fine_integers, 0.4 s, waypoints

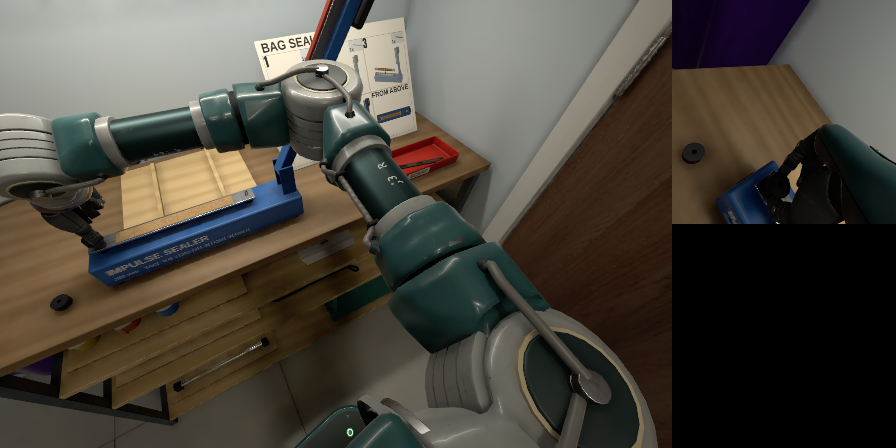R 597 104 99, 0 0 -100, 95 31 0, 10, tips 15 30 124, 16 67 125, 6 43 71, -10 40 63, -21 39 56. Base. Camera 115 -50 472, 51 -40 -77, -62 -79 0
59670,10363,9859,-18397,-25409,-38,1045,1457,2968,12373,1581,6690,12498,636,4336,7102,-989,4038,6273,-2116,3904,5640,0,0,0

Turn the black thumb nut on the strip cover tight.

59661,10409,9904,-27780,-14601,-73,0,1644,4061,12084,1643,5433,12195,640,4344,6595,-988,4041,5920,-2068,3974,5308,4,-10,0
